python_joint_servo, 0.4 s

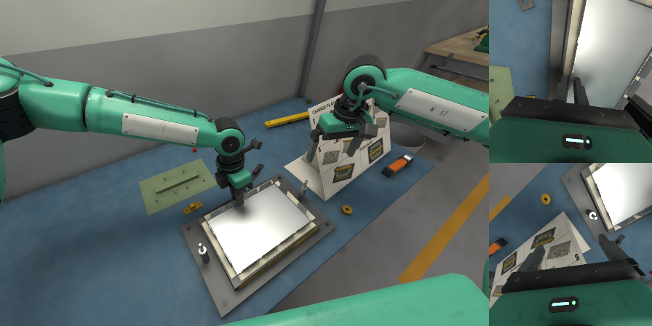R joints 92 65 -80 120 -83 100 -125, 483 -318 1034, 0 0 -100, 0 100 0, 110. L joints 106 11 -113 104 112 -64 16, 458 -53 922, -16 -7 -98, -91 -38 18, 14. Torso joints 605. Base. Head -10 45. Camera 135 -16 1399, 69 -12 -71, -17 -98 0
right.servo_j([1.612, 1.138, -1.394, 2.092, -1.450, 1.748, -2.176])
right.gripper.move(0.110)
left.servo_j([1.851, 0.184, -1.973, 1.810, 1.954, -1.117, 0.284])
left.gripper.move(0.014)
torso.move(0.605)
base.move(0.000, 0.000, 0.000)
head.move(-0.176, 0.786)

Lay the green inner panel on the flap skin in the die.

right.servo_j([1.623, 1.112, -1.384, 2.116, -1.429, 1.758, -2.096])
right.gripper.move(0.070)
left.servo_j([1.876, 0.201, -1.943, 1.813, 1.984, -1.155, 0.275])
left.gripper.move(0.013)
